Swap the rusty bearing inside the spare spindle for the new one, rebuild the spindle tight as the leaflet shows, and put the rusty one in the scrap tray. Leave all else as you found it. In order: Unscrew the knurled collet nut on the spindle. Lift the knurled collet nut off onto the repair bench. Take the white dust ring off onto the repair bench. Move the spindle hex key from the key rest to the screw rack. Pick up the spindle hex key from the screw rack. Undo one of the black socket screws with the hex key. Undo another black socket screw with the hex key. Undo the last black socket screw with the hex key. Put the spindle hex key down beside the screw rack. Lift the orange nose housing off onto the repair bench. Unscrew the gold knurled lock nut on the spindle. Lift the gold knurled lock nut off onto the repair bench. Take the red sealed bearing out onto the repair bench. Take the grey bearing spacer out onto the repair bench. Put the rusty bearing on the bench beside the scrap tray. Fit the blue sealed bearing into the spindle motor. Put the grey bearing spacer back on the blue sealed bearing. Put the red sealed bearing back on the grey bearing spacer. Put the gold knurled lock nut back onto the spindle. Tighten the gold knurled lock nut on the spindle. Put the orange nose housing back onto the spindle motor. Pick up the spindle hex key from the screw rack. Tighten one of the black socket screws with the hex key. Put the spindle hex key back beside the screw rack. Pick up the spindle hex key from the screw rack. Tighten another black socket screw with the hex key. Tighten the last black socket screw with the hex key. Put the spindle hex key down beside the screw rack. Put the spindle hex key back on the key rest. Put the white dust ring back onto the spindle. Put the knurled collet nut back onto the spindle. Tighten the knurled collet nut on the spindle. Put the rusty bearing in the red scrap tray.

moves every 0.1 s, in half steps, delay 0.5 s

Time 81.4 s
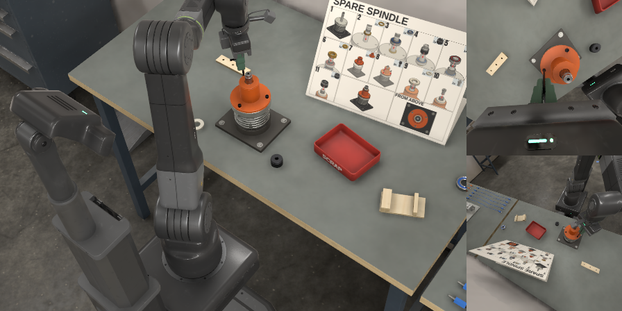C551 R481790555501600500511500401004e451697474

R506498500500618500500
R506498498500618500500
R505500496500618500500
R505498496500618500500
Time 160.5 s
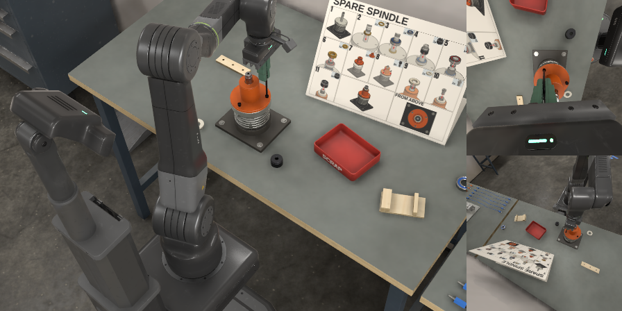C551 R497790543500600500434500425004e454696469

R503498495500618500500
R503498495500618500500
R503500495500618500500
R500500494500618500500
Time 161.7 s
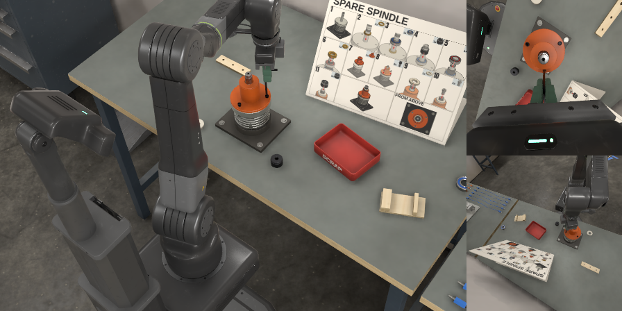C551 R499790542499600500523500597004e455696469

hold
hold
R499506498
R499512498502492499500
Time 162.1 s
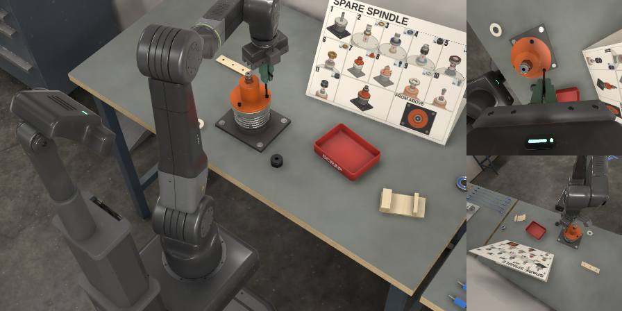C551 R498790542499600501584500555004e454696468

R502510499502452499500
R503504500500408500500
R504500502498386501500
R503500503498382501500
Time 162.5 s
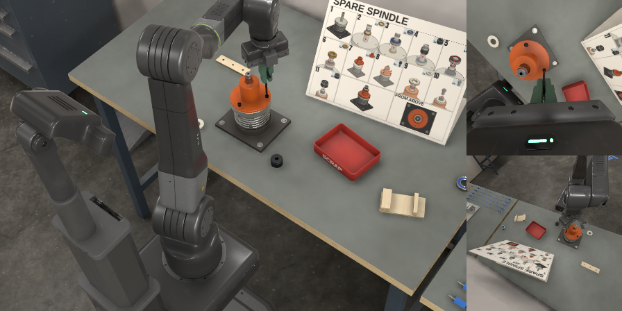C551 R498790541500600500593500536004e454696468

R501500504500382500500
R500500503500380500500
R498500504500380500500
R497500503501382502500
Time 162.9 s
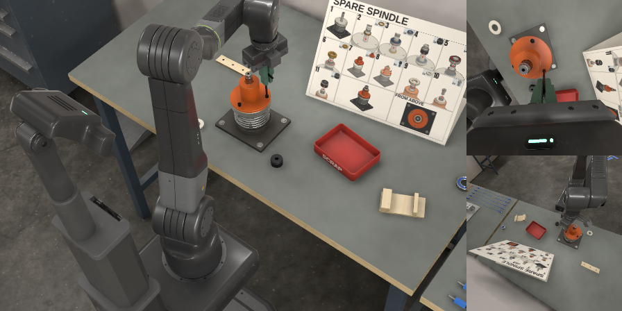C551 R499792542500600501575499566004e454696469

R497500503501382502500
R496500501500382500500
R494500502500382500500
R494500500500382500500
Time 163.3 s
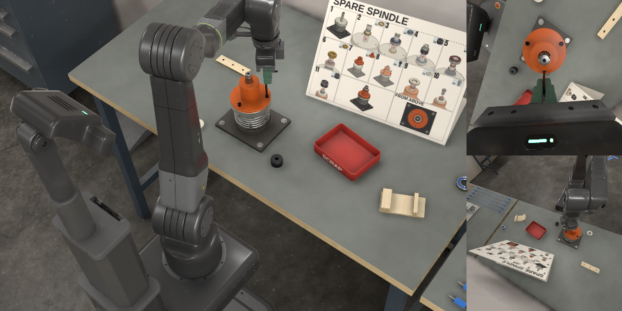C551 R499792543499600500497500600004e455696470

R494500500498380501500
R493500498500380500500
R495500497500382500500
R495500497500382500500
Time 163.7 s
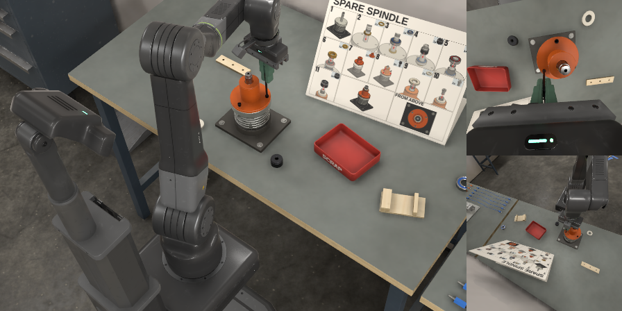C551 R499792544500600500421500561004e455697471

R496500495498382501500
R498500494498382501500
R498500494500382500500
R499500493500382500500
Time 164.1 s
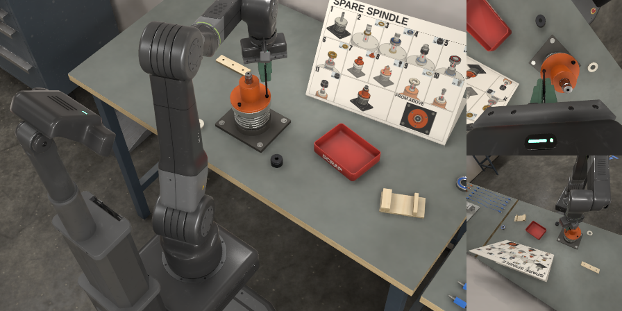C551 R497792544500600499403500477004e454696471

R499500493500380500500
R500500494500380500500
R502500493500382500500
R503500495500390500500
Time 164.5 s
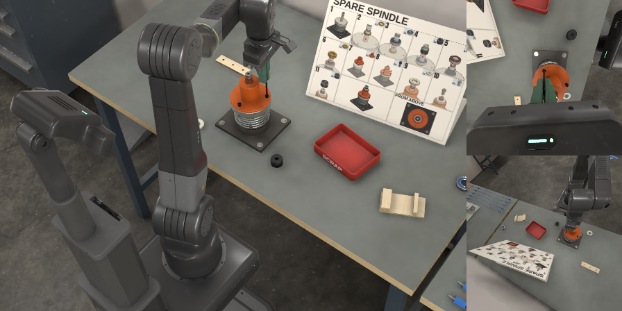C551 R497791543501600499456500410004e454696470

R502500496500430500500
hold
hold
hold
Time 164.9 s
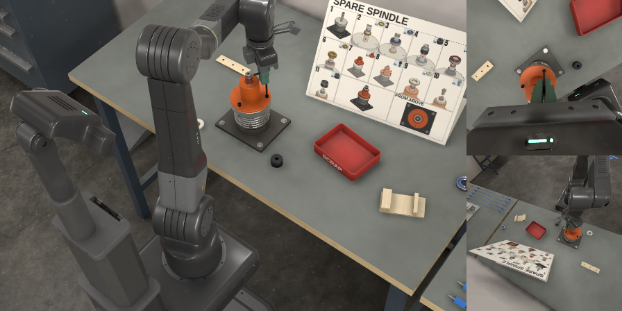C551 R497791542501600500541500409004e453696469

R499492498
R499486498500508500500
R497486500500548500500
R498494501500592500500
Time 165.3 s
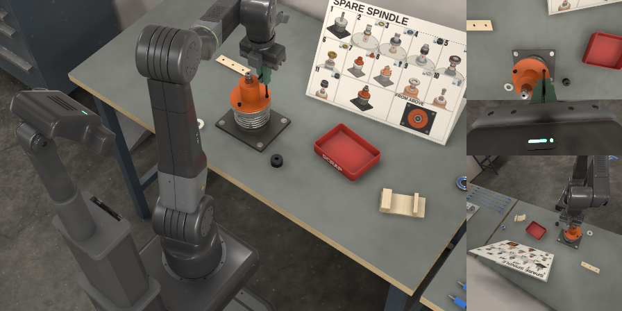C551 R497791542501600501582500442004e453696468

R498500504500614500500
R498500504500618500500
R498498504500618500500
R500498503500618500500
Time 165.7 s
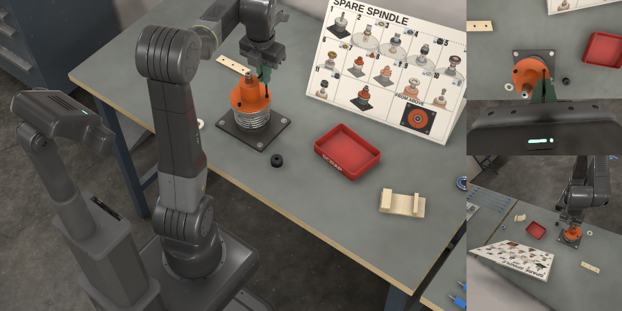C551 R497790542501600501580500440004e453696468

R501500502500618500500
R503500503500618500500
R503498503500618500500
R504498502500618500500
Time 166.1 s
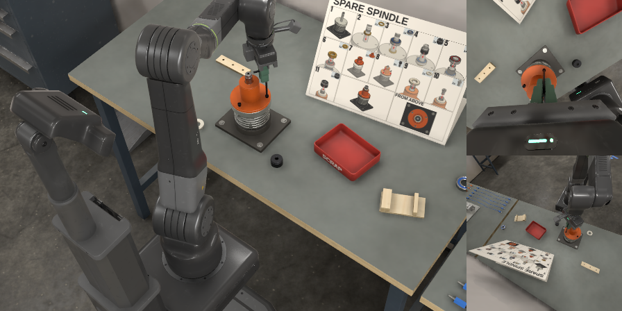C551 R497790542501600500516500401004e453696468

R504500499500620500500
R504500499500620500500
R504498499500618500500
R505498496500618500500
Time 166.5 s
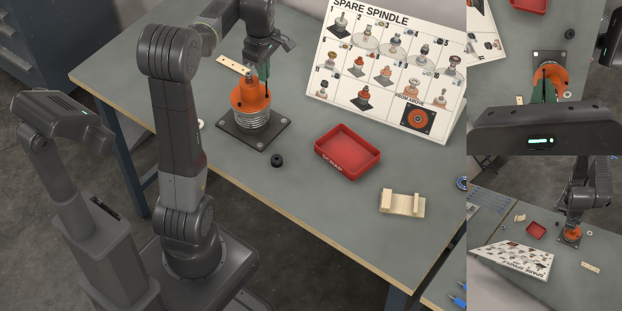C551 R497790543500600499434500425004e454696470

R505500496500618500500
R503500495500618500500
R503498495500618500500
R502498493502618499500
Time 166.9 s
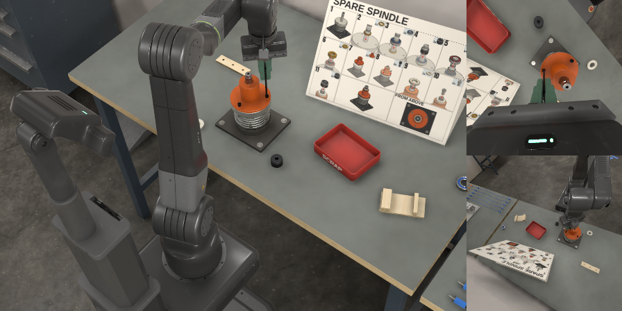C551 R498790544500600499400500503004e454696470

R500498494502618499500
R499498493500620500500
R496500493500620500500
R496500493500618500500
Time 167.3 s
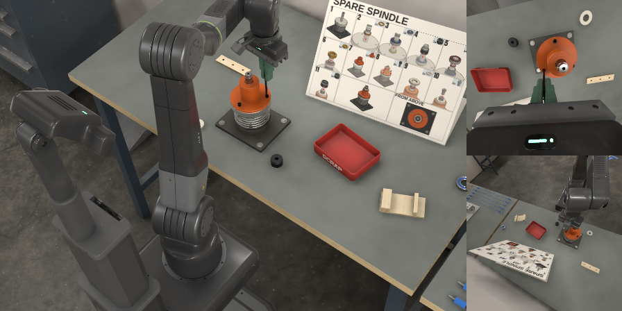C551 R499790543499600499430500572004e455696470

R496498495500618500500
R497498497500610500500
R497500497500570500500
R497500497500526500500
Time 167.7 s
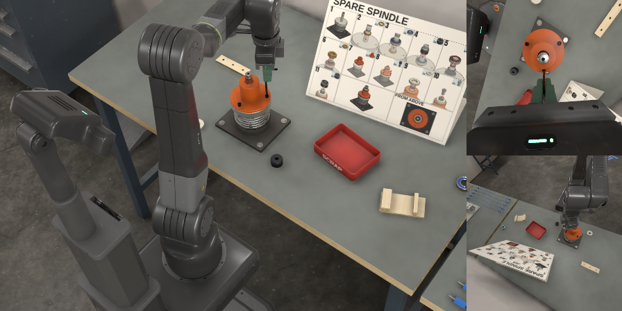C551 R499789542499600501522500598004e454696469

hold
hold
hold
hold
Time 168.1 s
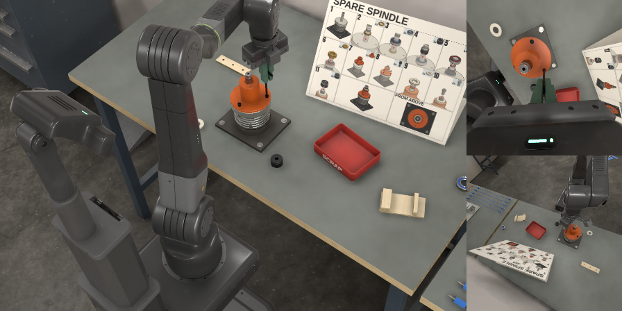C551 R498790542500600501584500555004e454696468

R500506500
R500512500500492500500
R503510500500452500500
R503504500500408500500
R504500502500386500500
R503500503500382500500
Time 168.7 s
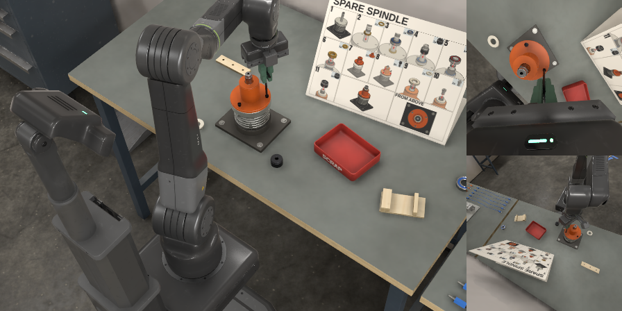C551 R498790541500600501593500537004e454696468

R501500504500382500500
R501500504500382500500
R500500503500380500500
R498500504500380500500
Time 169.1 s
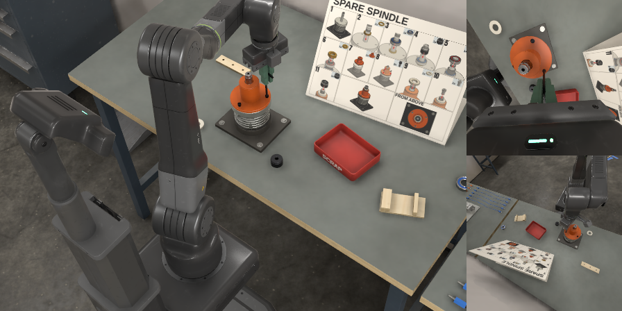C551 R499791542500600501575500566004e454696469

R497500503500382500500
R497500503500382500500
R496500501500382500500
R494500500500382500500
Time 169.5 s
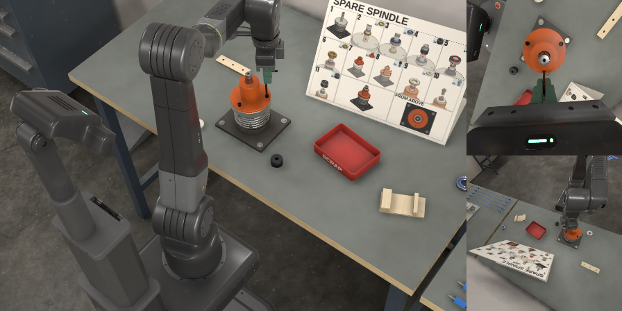C551 R499791543499600500497500600004e455696470

R494500500500382500500
R496500498500382500500
R495500497500380500500
R496500495500380500500
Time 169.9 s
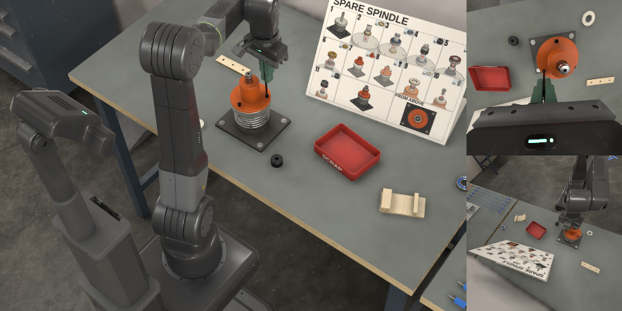C551 R499791544500600499421500561004e455697471

R496500495500382500500
R496500495498382501500
R498500494500382500500
R499500493500382500500
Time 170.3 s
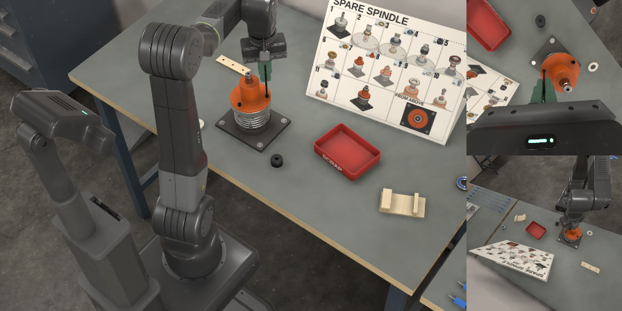C551 R497791544500600499403500478004e454696471

R499500493500382500500
R500500494500382500500
R503500495500380500500
R503500495500388500500
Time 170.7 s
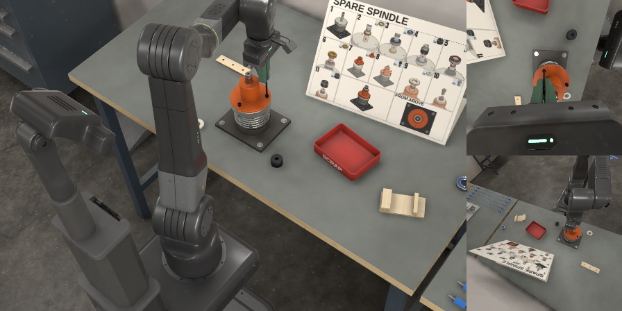C551 R497791543501600500446500416004e454696470

R502500496500430500500
hold
hold
R500500500500500500500
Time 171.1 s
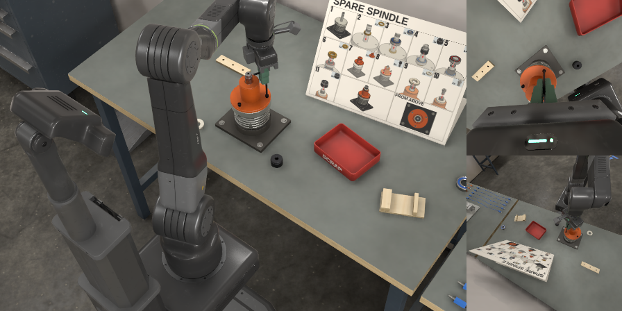C551 R497791542501600500541500409004e453696468

hold
R499498498
R499492498
R499486498500508500500
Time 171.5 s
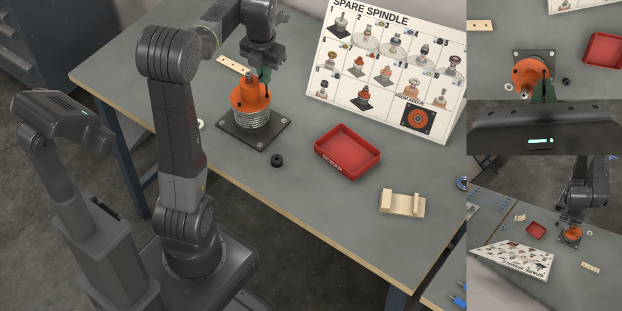C551 R497791542501600501581500442004e454696468

R498486501500548500500
R498494501500592500500
R497500503500614500500
R498500504500618500500
